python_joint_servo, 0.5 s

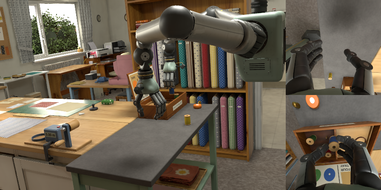R joints 114 35 -125 92 -68 21 55, 578 -240 153, -1 4 -100, 0 100 4, 25, tips 0 -20 144, 23 16 146, 0 22 147, -23 17 146. L joints 127 66 -125 121 -83 12 -41, 427 360 178, -2 0 -100, 100 -5 -2, 59, tips 0 39 145, 23 -37 147, 0 -38 147, -23 -38 147. Torso joints 801. Base. Camera -97 1359 526, 47 -85 -23, -88 -46 -10
right.servo_j([1.997, 0.611, -2.173, 1.601, -1.180, 0.364, 0.961])
right.gripper.move(0.025)
right.move_thumb(0.000, -0.020, 0.144)
right.move_index(0.023, 0.016, 0.146)
right.move_middle(0.000, 0.022, 0.147)
right.move_ring(-0.023, 0.017, 0.146)
left.servo_j([2.214, 1.150, -2.184, 2.117, -1.441, 0.215, -0.716])
left.gripper.move(0.059)
left.move_thumb(0.000, 0.039, 0.145)
left.move_index(0.023, -0.037, 0.147)
left.move_middle(0.000, -0.038, 0.147)
left.move_ring(-0.023, -0.038, 0.147)
torso.move(0.801)
base.move(0.000, 0.000, 0.000)

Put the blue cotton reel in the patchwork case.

right.servo_j([1.993, 0.625, -2.210, 1.524, -1.176, 0.382, 0.870])
right.gripper.move(0.010)
right.move_thumb(0.000, -0.019, 0.144)
right.move_index(0.023, 0.017, 0.146)
right.move_middle(0.000, 0.017, 0.146)
right.move_ring(-0.023, 0.018, 0.146)
left.servo_j([2.212, 1.151, -2.184, 2.118, -1.440, 0.213, -0.716])
left.gripper.move(0.060)
left.move_index(0.023, -0.038, 0.147)
